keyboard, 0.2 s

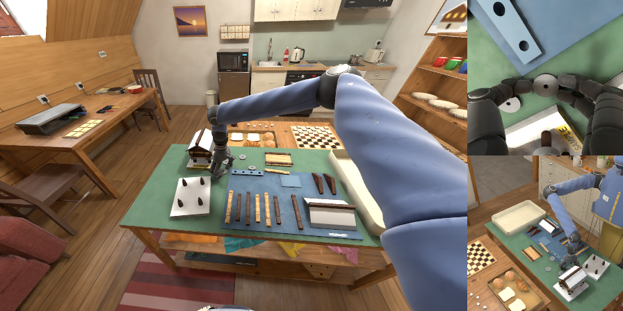R -73 657 625, 0 100 0, -65 0 -76, 40, tips 0 -32 159, 15 30 160, -15 30 160. Base. Camera 1479, -1 65 76, 100 2 0

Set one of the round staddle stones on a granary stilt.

> x19 thumb 0 2 0 index 0 -3 0 middle 0 -3 0
